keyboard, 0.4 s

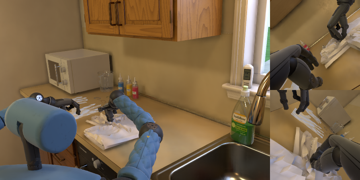R -159 554 1277, 1 97 22, -41 -20 89, 0, tips 15 40 124, 24 48 124, 6 50 124, -14 42 56. L -359 530 1313, 35 90 26, -72 43 -54, 29, tips 17 -24 123, 26 -70 125, 6 -70 124, -13 -40 67. Camera 1499, -1 29 96, 100 5 0

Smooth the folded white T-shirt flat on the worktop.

R> a7 r1 s8
